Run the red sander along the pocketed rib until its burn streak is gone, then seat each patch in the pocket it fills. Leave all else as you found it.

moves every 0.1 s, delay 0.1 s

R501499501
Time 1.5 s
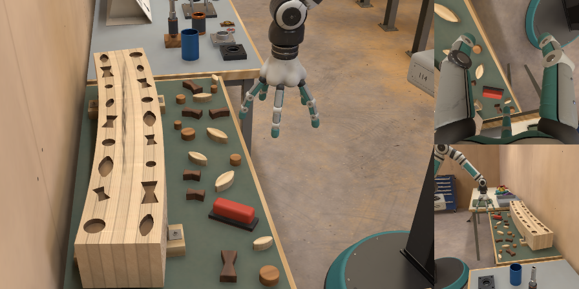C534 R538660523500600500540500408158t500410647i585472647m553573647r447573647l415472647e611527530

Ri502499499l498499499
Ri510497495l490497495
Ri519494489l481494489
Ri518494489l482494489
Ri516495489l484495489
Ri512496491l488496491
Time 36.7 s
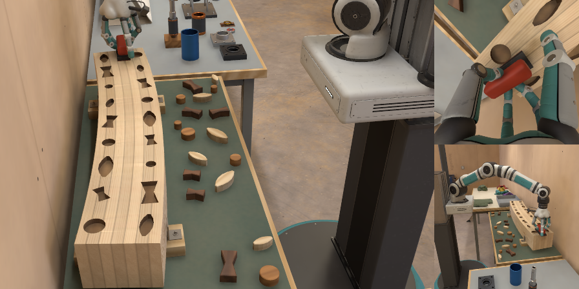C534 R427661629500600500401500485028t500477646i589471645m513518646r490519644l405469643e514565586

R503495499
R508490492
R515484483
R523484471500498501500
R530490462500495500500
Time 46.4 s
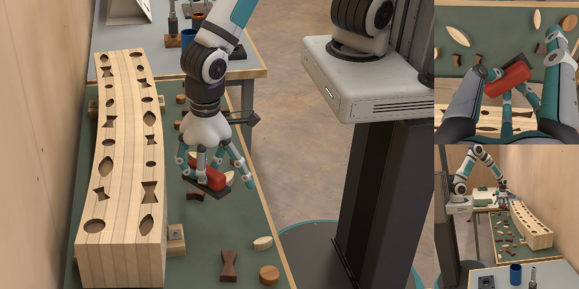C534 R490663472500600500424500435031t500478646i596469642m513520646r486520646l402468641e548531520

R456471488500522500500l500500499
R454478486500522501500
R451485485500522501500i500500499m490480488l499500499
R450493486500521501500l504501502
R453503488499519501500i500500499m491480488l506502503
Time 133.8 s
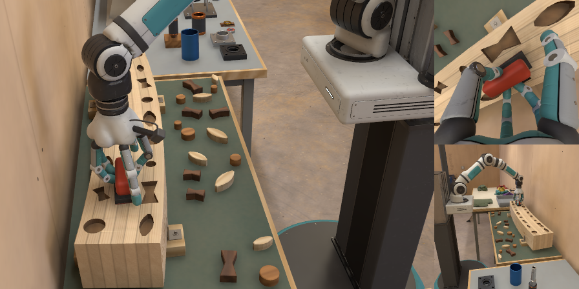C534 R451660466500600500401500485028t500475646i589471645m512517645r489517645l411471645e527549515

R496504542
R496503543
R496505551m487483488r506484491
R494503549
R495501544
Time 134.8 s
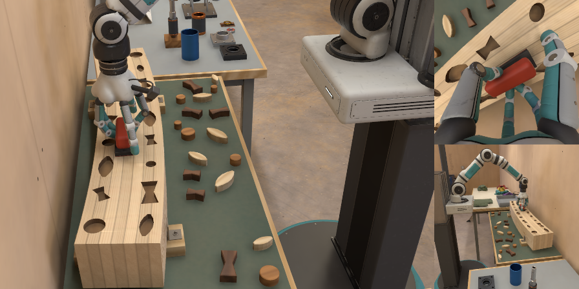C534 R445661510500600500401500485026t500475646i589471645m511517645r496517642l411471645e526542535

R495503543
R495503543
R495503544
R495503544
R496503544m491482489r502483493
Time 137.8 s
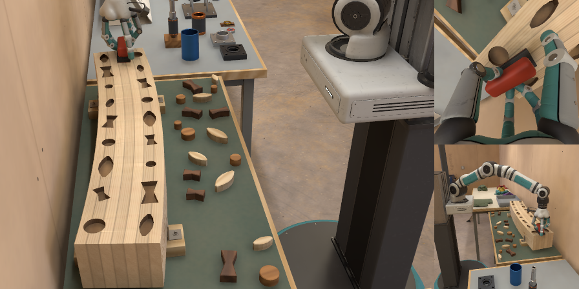C534 R427661628500600500401500486026t500475646i589471645m512517645r497517642l411471645e514565586

hold
Rl492498496
Rl488496493
Rl487496492
Rl489496493
Rl490497492
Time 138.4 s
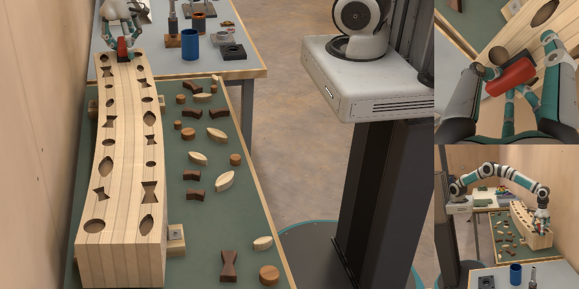C534 R427661628500600500401500486026t500475646i589471645m512517645r497517642l398467637e514565586

Rl492497493
Rl493498494
hold
hold
R501497500
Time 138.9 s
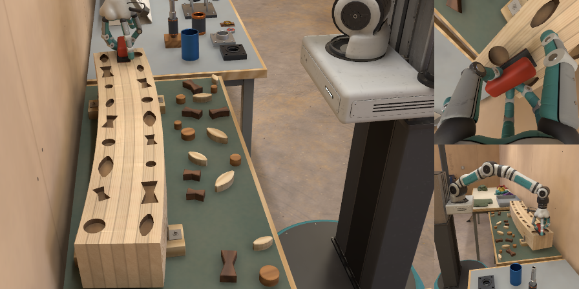C534 R427661628500600500401500486026t500475646i589471645m512517645r497517642l389464630e514565586

R502494499
R507489492
R514484482500499500500
R523484470500497500500
R529490462500495500500
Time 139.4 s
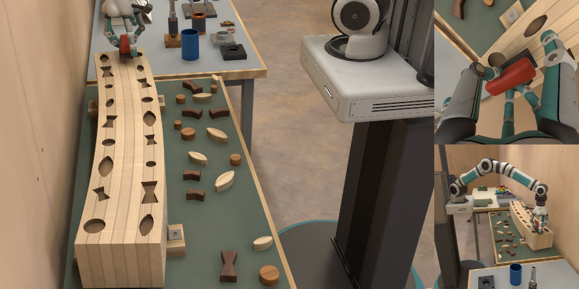C534 R432656621500600500401500484026t500475646i589471645m512517645r496517643l388464630e519554582

R533495458500493500500
R533498457500491500500
R533500457500491499500
R533501457499491499500
R533502457499490500500
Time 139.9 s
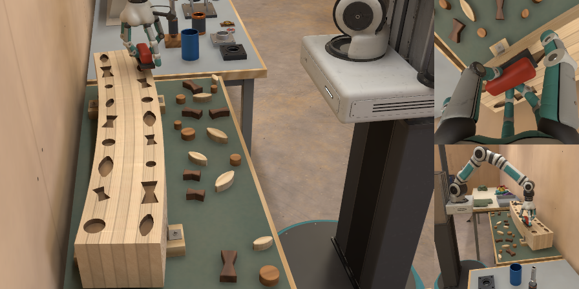C534 R450656598500600500405500469026t500475646i589471645m512517645r496517643l388464630e531538570

R534503458500490500500
R533504457500491499500
R532505457499491499500
R530505457499490500500
R530506456500490500500
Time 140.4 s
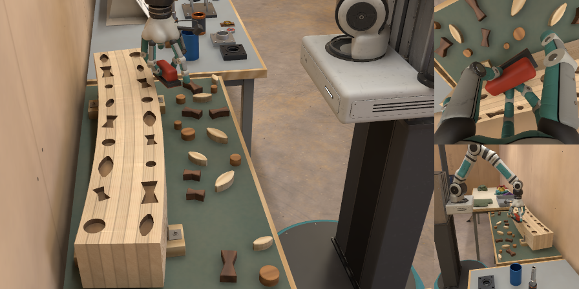C534 R467659575499600500412500452026t500475646i589471645m512516645r496517643l388464630e542528560

R529507455500491499500
R528508455499491499500
R527508456499490500500
R527509455499490500500
R525510454499490500500
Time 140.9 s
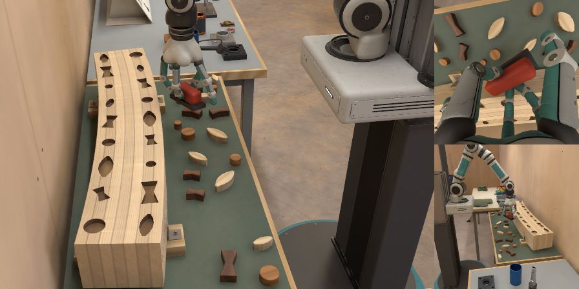C534 R481663550499600501422500437026t500475646i589471645m512516645r496517643l388464630e549524551

R524511454499491500500
R523512454500491499500
R522512454500490499500
R520513453499490500500
R519514453499491500500
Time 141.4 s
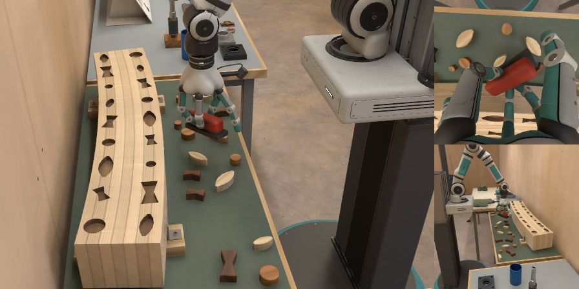C534 R493670525500600501435501424026t500475646i589471645m512516645r496517643l388464630e550525541

R518515453499491500500
R517516453499490500500
R517517454499490500500
R517518454499491500500
R516520454499491500500
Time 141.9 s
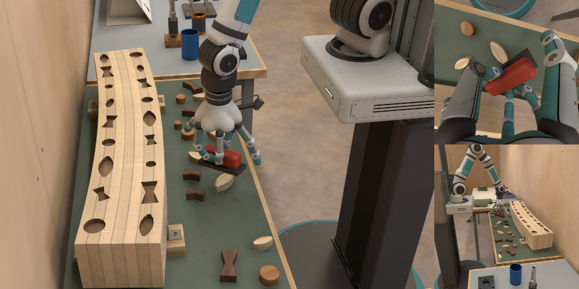C534 R502680499499600501449501414026t500475646i589471645m512516645r496517643l388464630e547529527

R516522455499491499500
R515526459499492499500
R513528464499494500500
R509527475
R504523487
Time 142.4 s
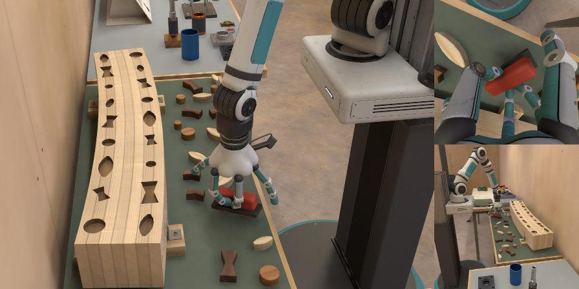C534 R510694479500600501460501408026t500475646i589471645m512516645r496517643l388464630e542540510

R501515496
R501508500
R501503501499500500500
hold
hold
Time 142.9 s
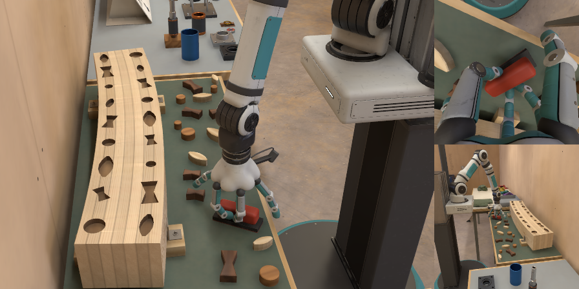C534 R510698478500600501460500408026t500475646i589471645m512517645r496517642l388464630e540543508

Rt500519490m494486492r503489495
Rt500507497m498495498r500495499
Rt500499500m501500500r499500500
Rm501500500r499500500
Rm501501500r499501500
R500501501t500500499m501501500r499501500
Rt500498500m502502500r498502500
Rt500493500i508498496m507508500r491508502
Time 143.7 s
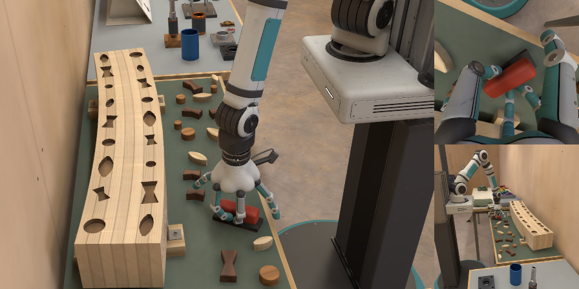C534 R510699478500600500460500408030t500472646i589471645m513518646r495518643l388464630e540543507

Rt500491500i515495491m506508501r488508503l499500500
Rt500495500i516495490r489507503
Rt500499500i514495490r493503502
R501499501t500502500i509497493r496502501
Ri507498494m501501500
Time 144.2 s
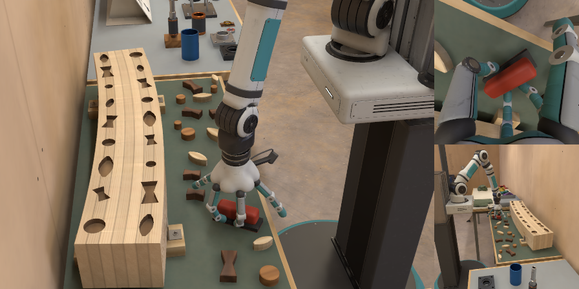C534 R510699478500600500460500408050t500465646i607465634m519526646r483526646l387464629e540543507

Rr498501500
hold
hold
R501498501
R501492501
R501485501
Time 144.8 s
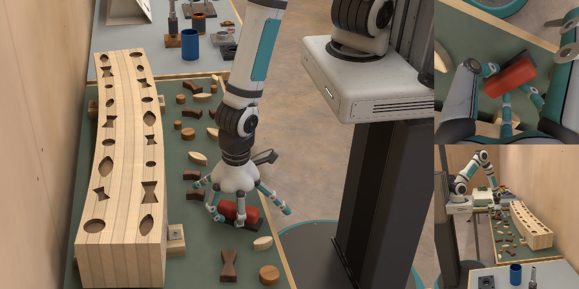C534 R510698478500600500460500408051t500466646i612464629m520527646r480527646l387464630e541542508

R501480501
R501480501
R500487501
R500495501
hold
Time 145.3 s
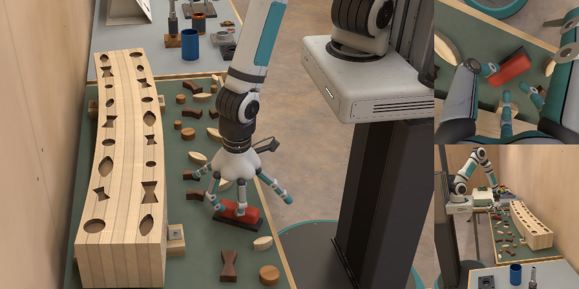C534 R510690478500600500460500408051t500466646i612464629m520527646r480527646l387464630e544538512

hold
hold
R503497501
R505496500
R506497500500499500500
R506499501
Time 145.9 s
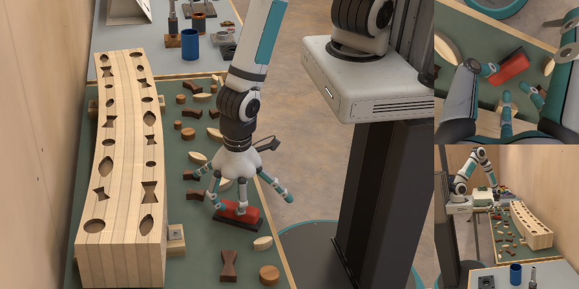C534 R511689477500600500460500408051t500466646i612464629m520527646r480527646l387464630e545537512

R504499501
hold
hold
R501509501m499499500r500499500
R501519501t500504500m497496500r502497500
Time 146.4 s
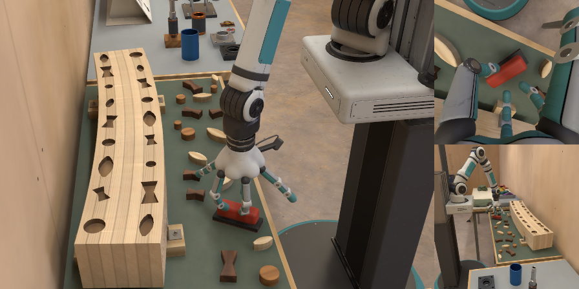C534 R512690477500600500461500408051t500466646i612464629m520527646r480527646l387464630e545538511

R501518501
R500510501m497496500r502497500
R500503501t500504500m497496500r502497500
Rm497496500r502497500
R501499501t500504500m497496500r502497500
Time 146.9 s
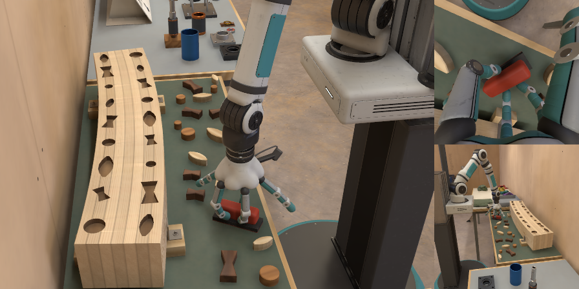C534 R512696477500600500461500408040t500471646i612464629m516522647r483523646l387464630e542541508

Rt500504500m497496500r502497500
Rt500504501m497496500r502497501
Rt500499500m500500499r502497500
Rr503496500
Rt500501499m499498499r501499499
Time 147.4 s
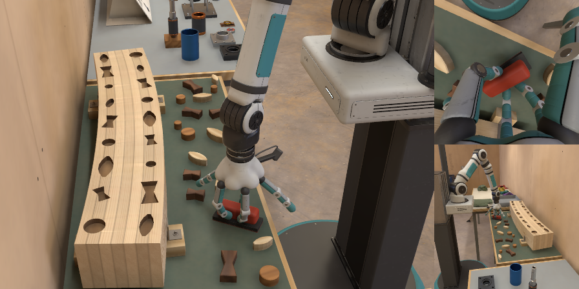C534 R512696477500600500461500408034t500473647i612464629m514520647r485520647l387464630e542541508

Rt500513495i498500502m494491496r505494496l501500501
Rt500522490i495501504m489484492r509487492l504501503
Rt500527485i494502505m486480487r512482488l507502506
R501498501i494502505
R500492501t500524486i494502505m488480487l506502505
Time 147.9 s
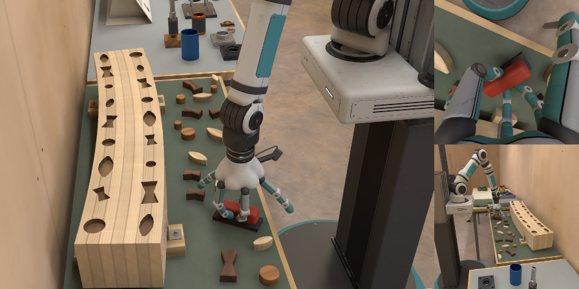C534 R512696477500600500461500408029t500477646i607465634m511518646r488519646l393465634e542541508

R498483500500501500500i494502505m489479487r511482489l506502505
R493470499500506500500i494502504r510482489l506502505
R487459497500513500500i494502504l506502504
R479453494500517500500i494502504l502501502
R473453492500520500500i493502504m490479487l501500501
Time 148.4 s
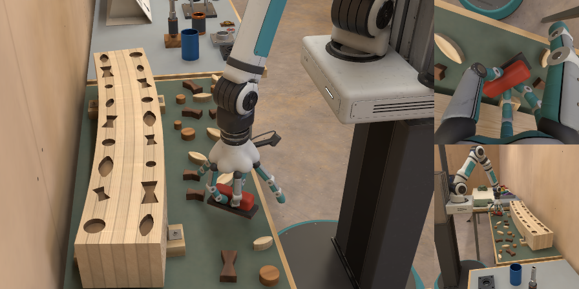C534 R506680476500600500446500416029t500477646i598468640m511518646r488518646l401468641e548533516

R468455491500521500500i493502504l502500501
R465457491500521500500l501500501
R462461490500521500500i496502502r509482489l500500499
R459465489500521500500
R455471488500521500500
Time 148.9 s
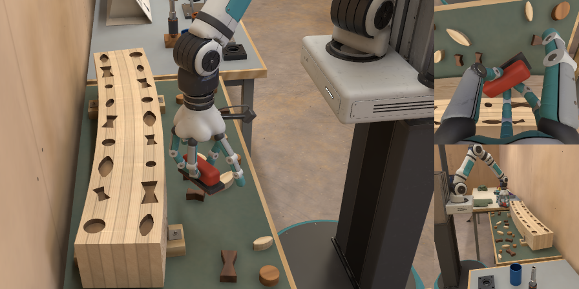C534 R487658470500600500418500443029t500476646i591471645m511518646r488518646l404469643e547531521

R452477488500521501500i498500501m490478486
R450486487500520501500
R448493487500520501500
R451502488500518500500
R458509490499515501500
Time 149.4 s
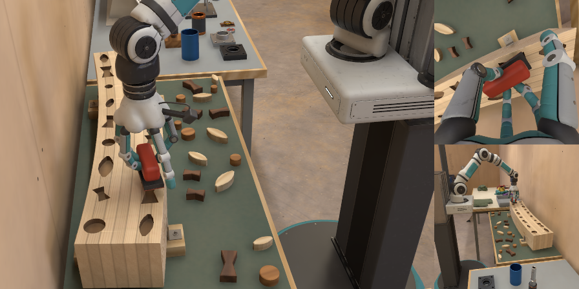C534 R460653463501600501403501477029t500476646i589471645m511518646r488518646l405469643e533543515

R474513494499509501500
R489512498m491477486r508481489
R498507500
hold
hold
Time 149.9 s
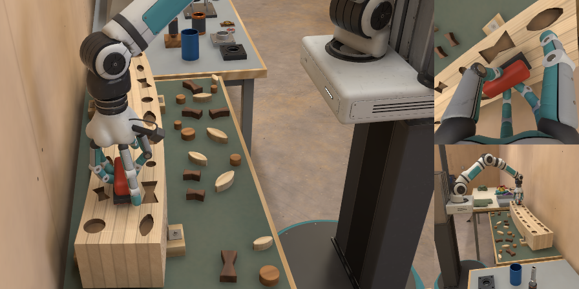C534 R452658460500600500401500485029t500476646i589471645m512518646r488518646l405469643e528550513

hold
R501499501
R501502501
R501506501
R501508501m491477486r507481490
R501506501
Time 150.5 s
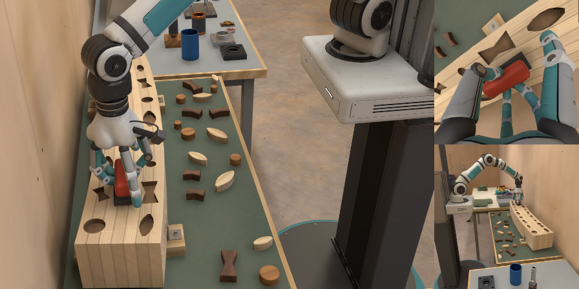C534 R452660460500600500401500485029t500476646i589471645m512518646r488518646l405469643e527551512

R501505504
R500505509
R499504517m492476485r506481490
R498504526
R497504534
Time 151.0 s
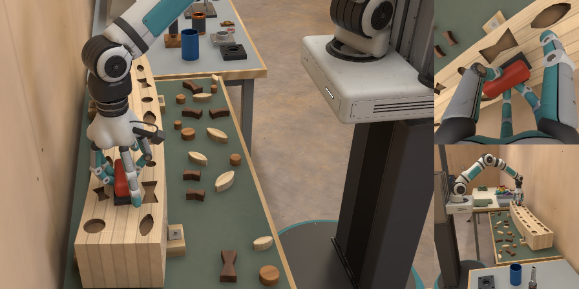C534 R451660464500600500401500485029t500476646i589471645m512517646r488518646l405469643e527549515

R496504540
R496504544
R495504545
R495504545
R496504545
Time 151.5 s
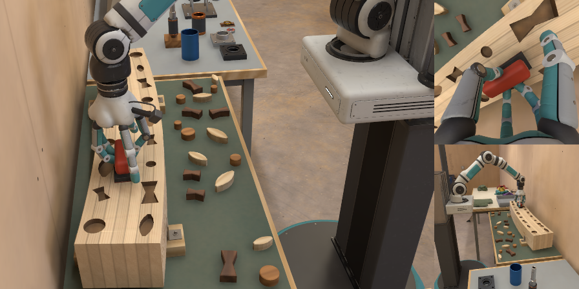C534 R448660485500600499401500485029t500476646i589471645m512517646r488518645l405469643e527544525

R496504544
R495504544r505481491
R495504545
R496504545
R496504545
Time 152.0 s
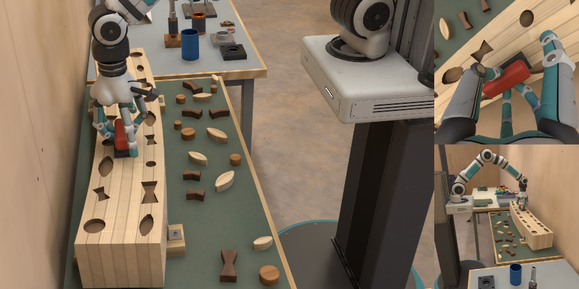C534 R445660504500600499401500485028t500476646i589471645m512517646r488518646l405469643e526542532

R496504544
R495504544
R496504544
R496504545m493476486r504482491
R496504544
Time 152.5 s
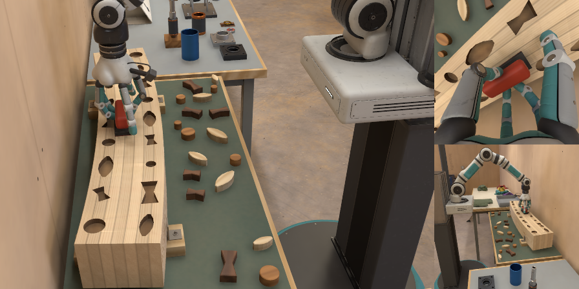C534 R441660529500600500401500485028t500476646i589471645m512517646r488518646l405469643e525541543

R495504544
R496504544
R496504544
R496504544
R495504544r503482491
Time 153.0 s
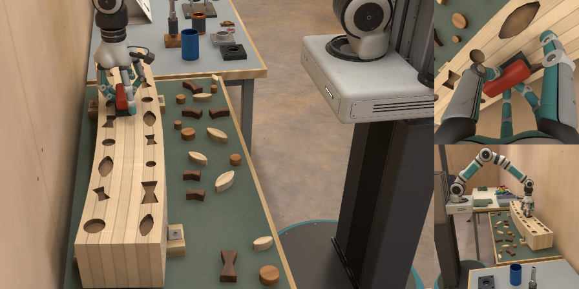C534 R438660551500600500401500485028t500476646i589471645m512517646r488518646l405469643e523542553

R495504544
R496504544
R496504544
R496504544
R496504544
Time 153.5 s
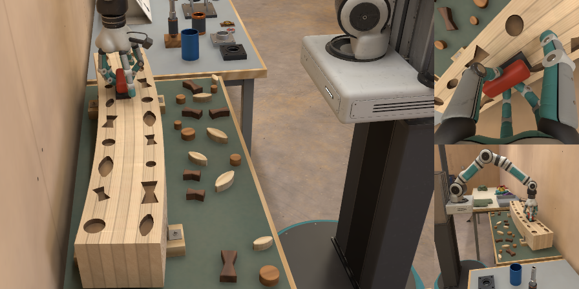C534 R435660573500600500401500485028t500476646i589471645m512517646r488517646l405469643e521545562

R496504544r502482492
R495504544
R495504543
R496504543
R496504543
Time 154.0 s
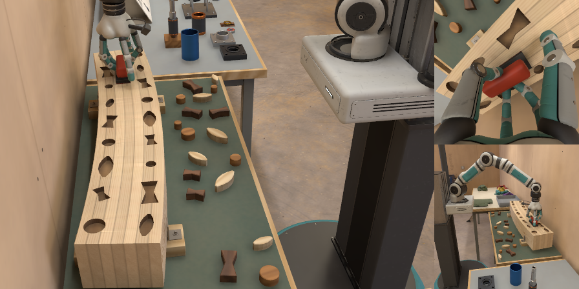C534 R431660595500600500401500485028t500476646i589471645m512517646r488517646l405469643e518551572

R496504543
R496504543
R496504543
R496504540
R497504535m494476486r501482492
